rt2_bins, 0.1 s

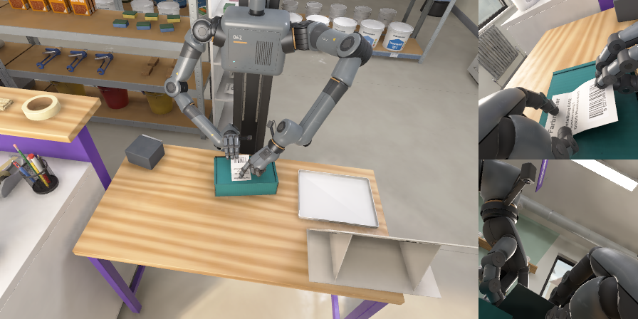R 516 -16 907, 95 20 -22, 24 -5 97, 0, tips 17 42 123, 24 52 124, 6 53 124, -13 48 121. L 566 74 888, -9 -5 -99, -68 73 2, 3, tips 35 -56 109, 30 -110 121, 6 -41 64, -13 -37 59. Base. Camera 1311 75 1752, -68 -6 -73, -13 99 3

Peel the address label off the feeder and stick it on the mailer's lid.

0 128 128 128 128 128 128 254 128 128 128 128 130 128 128 130 128 128 128 128 128 128 128 128 128 128 247 128 128 128 128 128 128 128 128 128 128 128 128 128 128 128
